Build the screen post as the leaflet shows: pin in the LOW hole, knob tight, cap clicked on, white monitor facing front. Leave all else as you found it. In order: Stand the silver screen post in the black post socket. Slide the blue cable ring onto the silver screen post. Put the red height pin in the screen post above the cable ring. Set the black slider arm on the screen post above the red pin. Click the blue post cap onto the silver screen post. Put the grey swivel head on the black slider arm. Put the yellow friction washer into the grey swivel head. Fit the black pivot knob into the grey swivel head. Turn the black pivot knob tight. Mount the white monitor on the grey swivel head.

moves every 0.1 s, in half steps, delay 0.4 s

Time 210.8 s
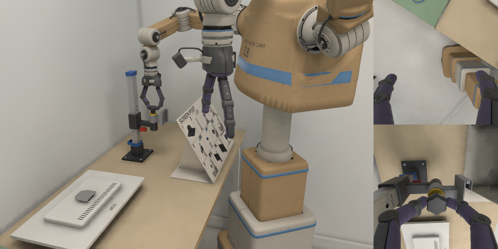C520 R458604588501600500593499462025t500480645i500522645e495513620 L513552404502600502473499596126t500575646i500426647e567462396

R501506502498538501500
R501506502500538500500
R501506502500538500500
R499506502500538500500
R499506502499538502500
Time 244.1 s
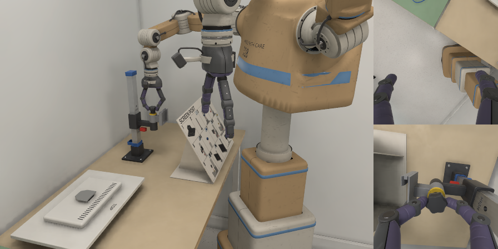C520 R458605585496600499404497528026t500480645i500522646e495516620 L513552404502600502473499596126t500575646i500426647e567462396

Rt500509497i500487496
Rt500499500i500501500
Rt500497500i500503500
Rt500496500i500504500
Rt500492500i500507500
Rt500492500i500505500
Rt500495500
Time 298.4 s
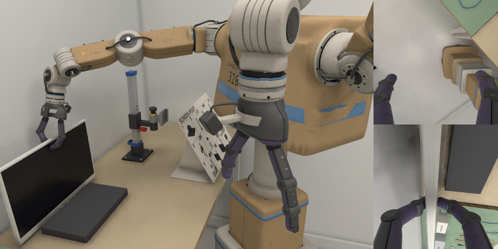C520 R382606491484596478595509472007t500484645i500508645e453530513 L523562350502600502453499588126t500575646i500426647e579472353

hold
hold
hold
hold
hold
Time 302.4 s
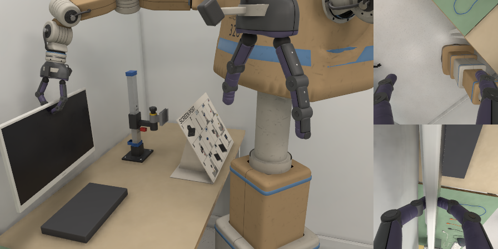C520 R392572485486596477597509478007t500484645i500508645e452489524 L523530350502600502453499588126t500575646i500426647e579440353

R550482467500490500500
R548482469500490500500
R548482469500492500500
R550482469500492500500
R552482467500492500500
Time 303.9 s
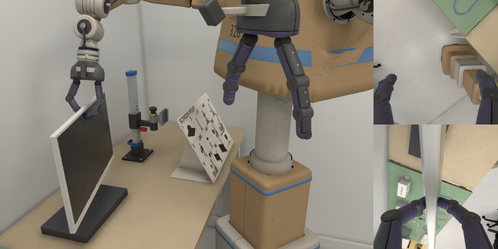C520 R427568460492596474600508499007t500484645i500507645e453483526 L523530350501600502453499588126t500575646i500426647e579440353

R510486499
hold
hold
hold
B498500496
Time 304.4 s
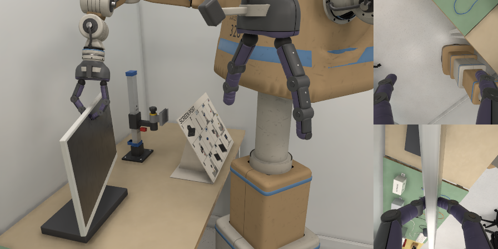C520 R432567457493596474600508502007t500484645i500507645e453482525 L523530350501600502453499588126t500575646i500426647e579440353

B492499484
B483498468
B475497452
B469497441
R507488509498500500500 B466497435
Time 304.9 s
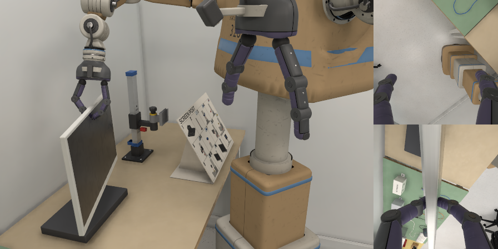C520 R432567458493596474600508501007t500484645i500507645e454482525 L522530350502600502454499589126t500575646i500426647e578440353

B465497434
B468497440
B473497449
B480498462
B489499479
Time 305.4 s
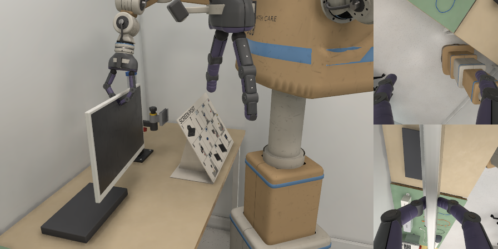C520 R445567489488596476598508483007t500484645i500507645e479482552 L514530367502600502471499596126t500575646i500426647e570440359

hold
hold
hold
hold
hold
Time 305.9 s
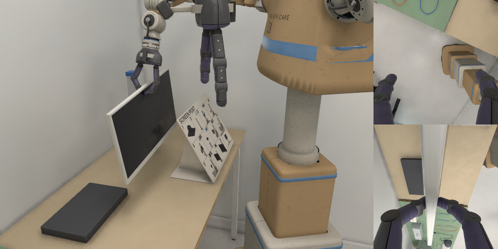C520 R461567514484596478594508467007t500484645i500508645e504483570 L509530383502600501487499599126t500575646i500426647e562440366

hold
hold
hold
hold
R502486499
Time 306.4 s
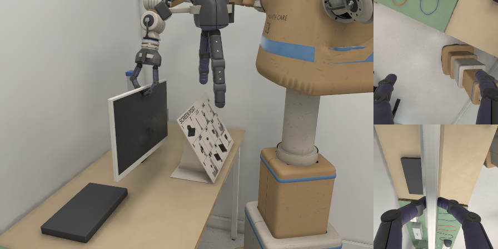C520 R461567514484596478594508468007t500484645i500508645e505483571 L509530382502600502487499599126t500575646i500426647e563440366

R507486501
R508486503
R508486508
R508486512
R508488518
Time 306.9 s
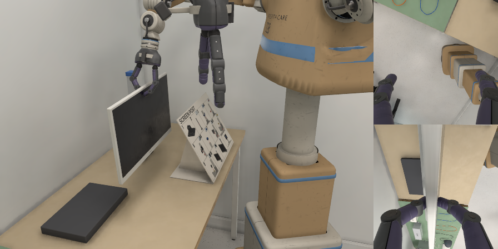C520 R461567514485596478594508467007t500484645i500507645e504483570 L509530382502600502487499599126t500575646i500426647e562440366

R511488524
R513486529
R515486533
R516486537
R517488538
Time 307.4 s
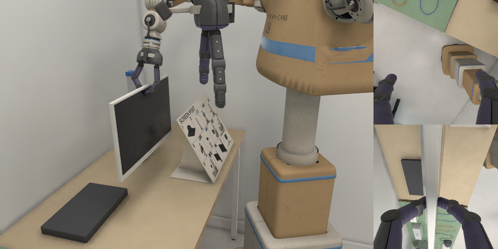C520 R462567517484596478594508467007t500484645i500508645e505483573 L509530382502600502487499599126t500575646i500426647e563440366

R519488542
R521488548
R523486551
R522486549
R519488548
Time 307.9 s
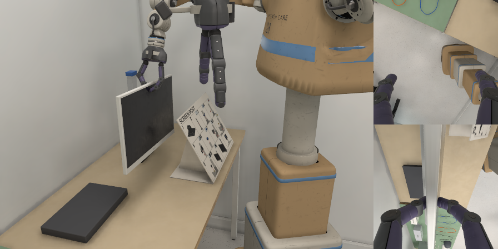C520 R465567525484596478594508467007t500484645i500508645e509483581 L509530382502600502487499599126t500575646i500426647e563440366

R519488546501498502500
R520488546
R521488548
R522488545e526498524
R522488545e529498526
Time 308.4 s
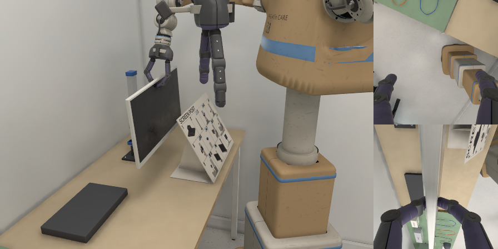C520 R470567540484596478594508468007t500484645i500508645e517483592 L509530382502600502487499599126t500575646i500426647e562440366

R521486548e531502526
R521486552e529504522
R521486552e532500523
R519486546
R520486544
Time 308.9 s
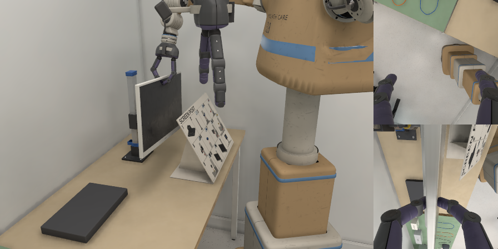C520 R474567552484596477594508468007t500484645i500508645e526484602 L509530382502600502487499599126t500575646i500426647e562440366

R518486540
R516486537
R515486533
R513484529501498502500
R512486527
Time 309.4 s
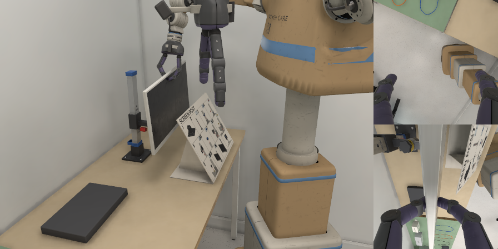C520 R480567567484596477594508468007t500484645i500508645e536486609 L509530383502600501487499599126t500575646i500426647e562440366

R512486523
R511488519
R508486512
R507486506
R505486502
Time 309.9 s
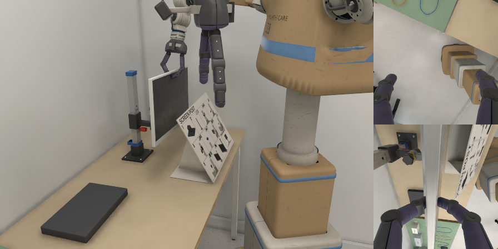C520 R482567576484596477595508469007t500484645i500508645e542488613 L509530382502600502487499599126t500575646i500426647e562440366

hold
hold
hold
hold
hold
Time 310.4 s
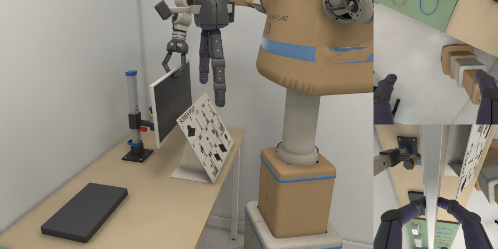C520 R483567579484596478595508469007t500484645i500508645e545489614 L509530382502600501487499599126t500575646i500426647e562440366

hold
R505488498
hold
R505486498501500502500
hold
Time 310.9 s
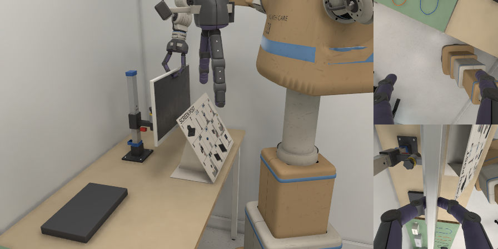C520 R483567579484596477595508469007t500484645i500508645e545489614 L509530382502600502487499599126t500575646i500426647e562440366

hold
hold
R502488499
hold
R499490498
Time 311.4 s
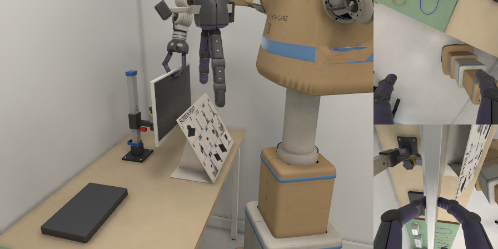C520 R484567579484596478595509469007t500484645i500508645e545489614 L509530382502600501487499599126t500575646i500426647e562440366

R497490499
R497490499
R498490501499500503500
R498492501
R496494502499500503500
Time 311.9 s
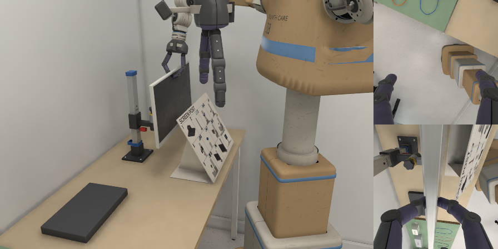C520 R483567579484596478595509469007t500484645i500508645e544489614 L509530382502600501487499599126t500575646i500426647e562440366

R494494501
R496492502499500503500
R497490499
R500490500
R500488500
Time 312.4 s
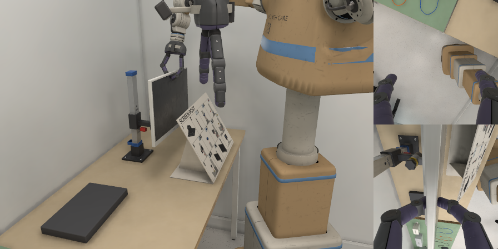C520 R481569579483596477595509469007t500484645i500508645e543489613 L509530382502600501487499599126t500575646i500426647e562440366

hold
hold
hold
hold
R504488498
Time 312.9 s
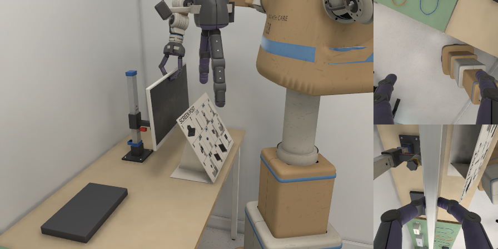C520 R480570580483596476595509469007t500484645i500508645e542489613 L509530382502600501487499599126t500575646i500426647e562440366

hold
hold
hold
hold
hold
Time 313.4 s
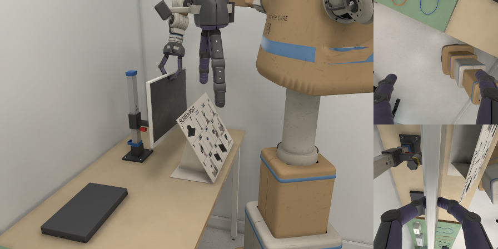C520 R479570579483596476595509469007t500484645i500508645e542489613 L509530382502600502487499599126t500575646i500426647e562440366

hold
hold
hold
hold
hold
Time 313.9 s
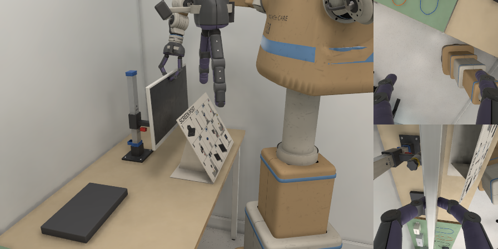C520 R479570580483596476595509469007t500484645i500508645e542489613 L509530382502600501487499599126t500575646i500426647e562440366

hold
hold
hold
hold
hold
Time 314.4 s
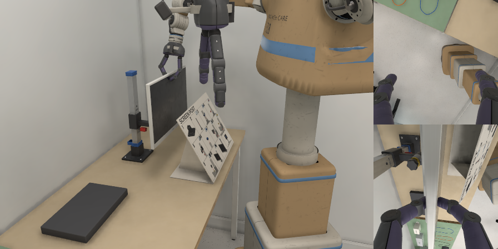C520 R479570579483596476595509469007t500484645i500508645e542489613 L509530382502600501487499599126t500575646i500426647e562440366

hold
hold
hold
hold
hold
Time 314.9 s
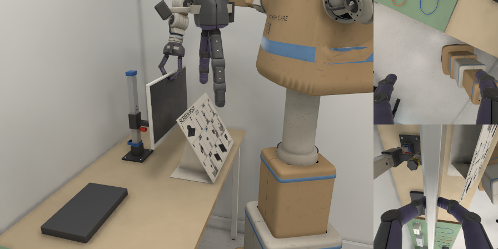C520 R479570579483596476595509469007t500484645i500508645e542489613 L509530382502600501487499599126t500575646i500426647e562440366

hold
hold
hold
hold
hold
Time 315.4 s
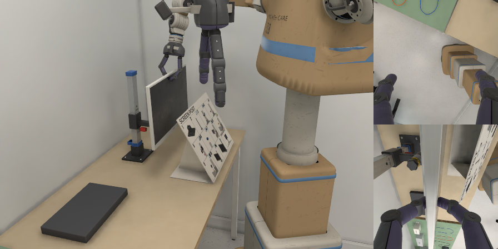C520 R479570580483596476595509469007t500484645i500508645e542489613 L509530382502600501487499599126t500575646i500426647e562440366

hold
hold
hold
hold
hold
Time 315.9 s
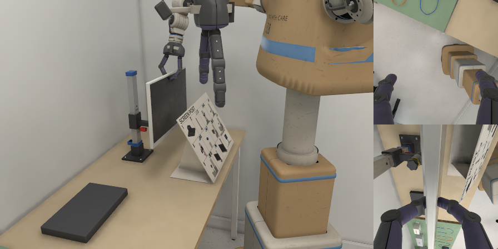C520 R479570579483596476595509469007t500484645i500508645e542489613 L509530382502600501487499599126t500575646i500426647e562440366

hold
hold
hold
R504488498
hold
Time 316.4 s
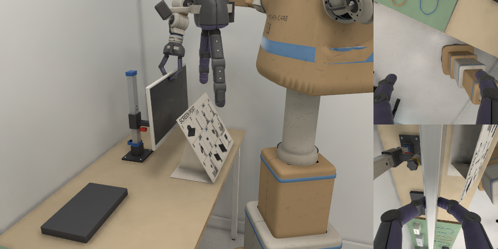C520 R479570580483596476595509469007t500484645i500508645e542489613 L509530382502600501487499599126t500575646i500426647e562440366

R504490500
R504492500501502502500
R504492500
R506492499502500504500
R505492498
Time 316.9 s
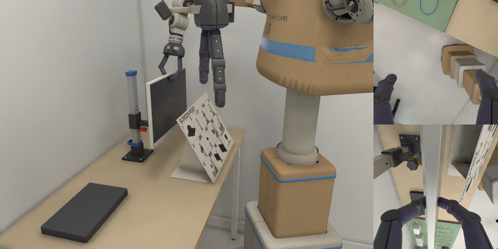C520 R479570579483596476595509469007t500484645i500508645e542489613 L509530382502600502487499599126t500575646i500426647e562440366

R504492498
R504492498
R504494500
R504494500
R504494500
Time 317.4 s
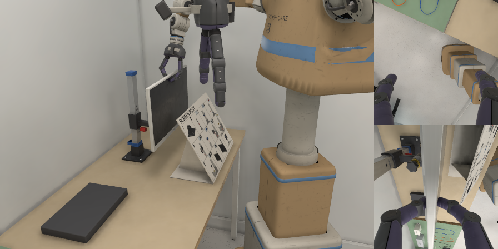C520 R480572580482596477594510469007t500484645i500508645e543490613 L509530382502600501487499599126t500575646i500426647e562440366

R504494500503500501500
R504492498
R503492497
R504492498
R504492498
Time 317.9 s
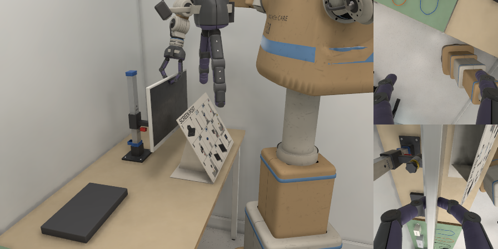C520 R480574580482596477594510468007t500484645i500508645e543491613 L509530382502600501487499599126t500575646i500426647e562440366

R504492498
R504494498
R504494498
R502494499
R502494499
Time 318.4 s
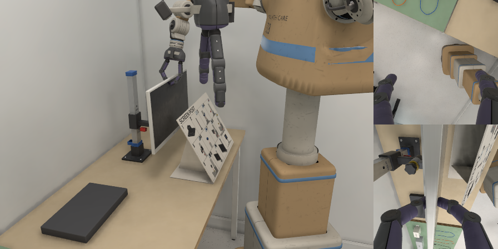C520 R480575580482596478594510469007t500484645i500508645e542491613 L509530382502600501487499599126t500575646i500426647e562440366

R504492498
R504490498
R504490498
R504492498
hold
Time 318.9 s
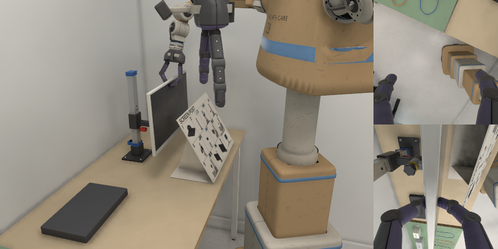C520 R480578580482596478594510469007t500484645i500508645e541491612 L509530382502600501487499599126t500575646i500426647e562440366

hold
R504488498
hold
hold
R504488498
R504490498
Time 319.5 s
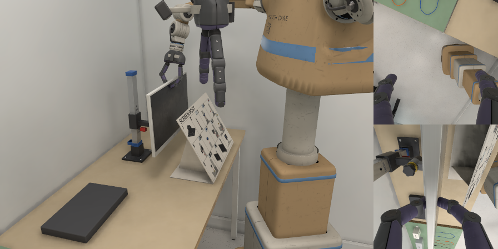C520 R480578580482596478594510469007t500484645i500508645e541492612 L509530382502600501487499599126t500575646i500426647e562440366

R504492498
R504492498
R504494498
R504496500
R504496500
R504496498500500504500
R504498498
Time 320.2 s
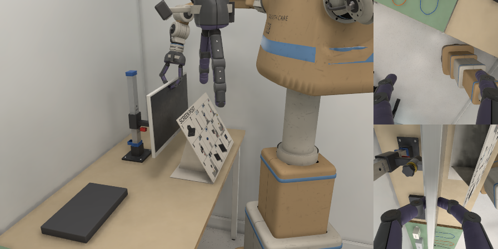C520 R480579580482596478594510469007t500484645i500508645e541492612 L509530382502600501487499599126t500575646i500426647e562440366

R504500498
R504500498
R504498498
R504498498
R503498497
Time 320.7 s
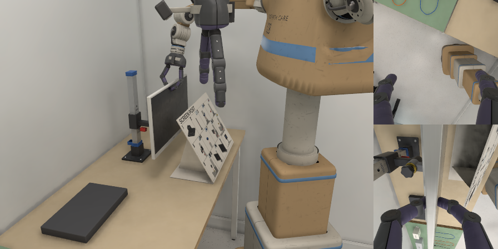C520 R480581580481596478594511469007t500484645i500508645e542493613 L509530382502600502487499599126t500575646i500426647e562440366

R503498497
R502498499
R502496499
R504496498
R504496498
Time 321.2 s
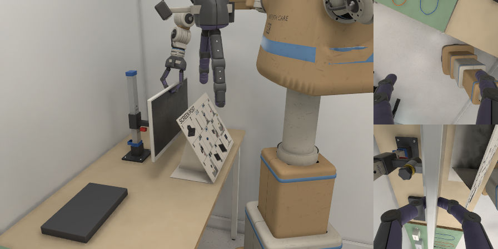C520 R480584580481596478594511469007t500484645i500508645e541494612 L509530382502600501487499599126t500575646i500426647e562440366

R502496499
hold
R500496500
hold
hold
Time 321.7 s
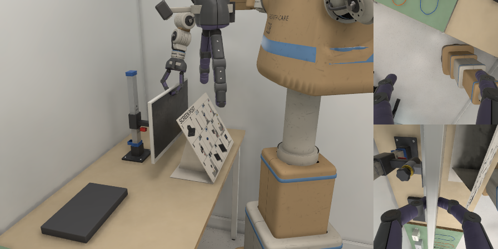C520 R480586580481596478594511469007t500484645i500508645e540494612 L509530382502600502487499599126t500575646i500426647e562440366

hold
R503496501e489494496 Le496498502
R503498501
R504500498
R504502500
R504502500
R506504499502502499500
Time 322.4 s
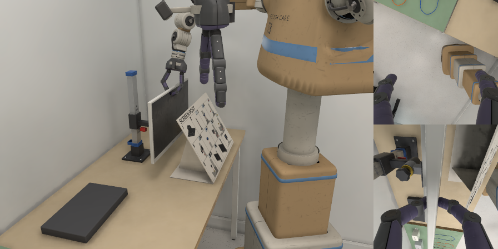C520 R481586580481596478594511469007t500484644i500508645e540494612 L509530382502600502487499599126t500575646i500426647e562440366

R506506499
R506506499
R505506502t500526486i500461471
hold
R503506501
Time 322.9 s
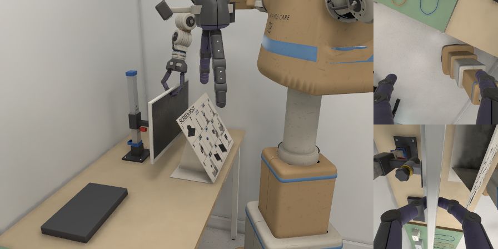C520 R481587579481596478594512468007t500484644i500508645e540493612 L509530382502600502487499599126t500575646i500426647e562440366

hold
hold
hold
R505506502
hold
R507506501
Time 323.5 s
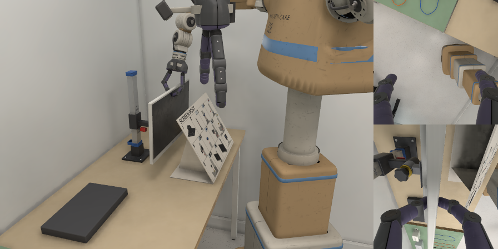C520 R481587579480596478594512468007t500485644i500508645e540494612 L509530382502600502487499599126t500575646i500426647e561440366

R509504500
R509502500
R511500500499500498500
hold
R513498499
hold
R512498497
hold
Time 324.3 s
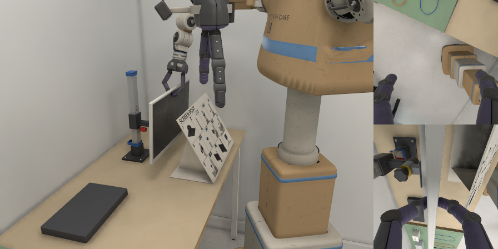C520 R482587579480595478594512468007t500484644i500508645e541494612 L509530382502600502487499599126t500575646i500426647e562440366

hold
R509506496500500496500t500521490i500469480
Rt500508497i500489495
Rt500499500i500501500
Rt500497500i500503500
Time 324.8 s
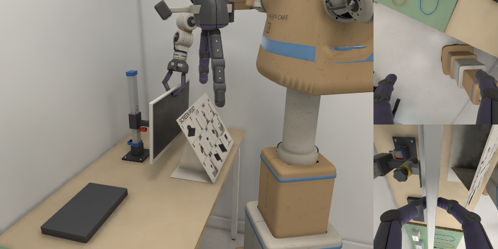C520 R482587579480595478594512468007t500483644i500507644e542494613 L509530382502600501487499599126t500575646i500426647e562440366

Rt500496500i500505500
Rt500483500i500524501
Rt500479501i500524502
Rt500487500
Rt500500501
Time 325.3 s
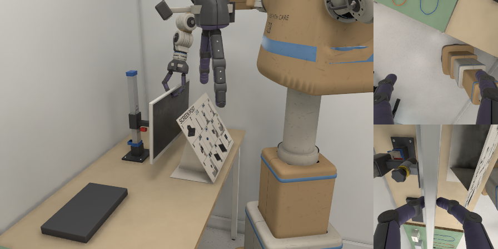C520 R483588579482596478594511468013t500479645i500509645e541494612 L509530382502600502487499599126t500575646i500426647e562440366

Rt500505500
hold
Ri500501500
hold
hold
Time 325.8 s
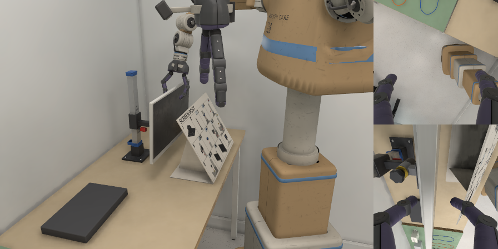C520 R483588579482596478594510468053t500463646i500533646e541494612 L509530382502600502487499599126t500575646i500426647e562440366

R504494498t500491500i500510500
R504490500
R503484501i500507500
R500476500t500498500
R502470499502500499500i500501500
R502466499
R501458502504500498500
